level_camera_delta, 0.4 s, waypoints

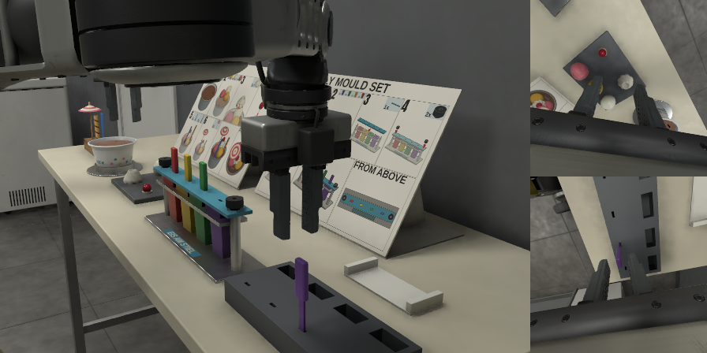R 32 216 562, 0 100 0, 86 0 51, 27. L -304 192 1160, 1 100 0, -94 1 33, 46. Base. Camera 374, 0 27 96, 100 1 0

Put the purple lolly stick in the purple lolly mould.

R507509487499500500501 L500500500500500500500 B500500500
